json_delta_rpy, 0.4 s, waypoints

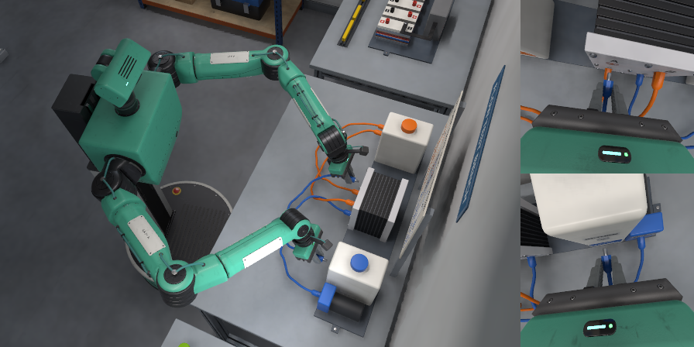R 724 -271 135, 38 -8 -92, -20 -98 0, 16. L 786 39 133, 39 -8 -92, -20 -98 0, 16. Base. Camera 748 -791 1564, -17 48 -86, 97 22 -7

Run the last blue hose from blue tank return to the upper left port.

{"right": {"position": {"x": 7.6, "y": -2.3, "z": 1.0}, "grip": 0.00}, "left": {"position": {"x": 8.8, "y": -3.6, "z": 2.3}, "grip": 0.00}}
